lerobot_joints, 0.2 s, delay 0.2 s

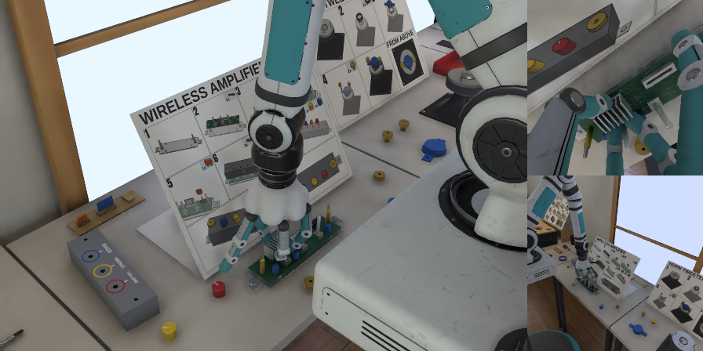R joints -2 34 137 -23 8 -155, 398 0 839, 3 -5 -100, -100 0 -3, 19, tips 0 -19 147, 89 -29 145, 11 14 146, -10 13 146, -95 -31 143. Torso joints 745. Base. Camera -80 549 1505, 55 -60 -58, -73 -68 0
{"j1.pos": -2.2, "j2.pos": 33.8, "j3.pos": 137.2, "j4.pos": -22.7, "j5.pos": 8.0, "j6.pos": -155.5, "grip.pos": 12, "thumb_x.pos": 0.0, "thumb_y.pos": -18.7, "thumb_z.pos": 146.6, "index_x.pos": 89.1, "index_y.pos": -29.0, "index_z.pos": 145.1, "middle_x.pos": 11.0, "middle_y.pos": 13.7, "middle_z.pos": 146.4, "ring_x.pos": -10.4, "ring_y.pos": 13.3, "ring_z.pos": 146.4, "little_x.pos": -94.7, "little_y.pos": -30.7, "little_z.pos": 143.4, "t1.pos": 744.7, "forward.pos": 0.0, "left.pos": 0.0, "turn_left.pos": 0.0}

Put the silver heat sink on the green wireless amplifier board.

{"j1.pos": -2.3, "j2.pos": 34.5, "j3.pos": 137.0, "j4.pos": -23.7, "j5.pos": 7.7, "j6.pos": -154.4, "grip.pos": 3, "thumb_x.pos": 0.0, "thumb_y.pos": 0.0, "thumb_z.pos": 135.7, "index_x.pos": 88.7, "index_y.pos": -28.8, "index_z.pos": 145.3, "middle_x.pos": 11.8, "middle_y.pos": 2.3, "middle_z.pos": 142.1, "ring_x.pos": -10.4, "ring_y.pos": 1.1, "ring_z.pos": 141.3, "little_x.pos": -100.1, "little_y.pos": -32.9, "little_z.pos": 139.2, "t1.pos": 744.6, "forward.pos": 0.0, "left.pos": 0.0, "turn_left.pos": 0.0}
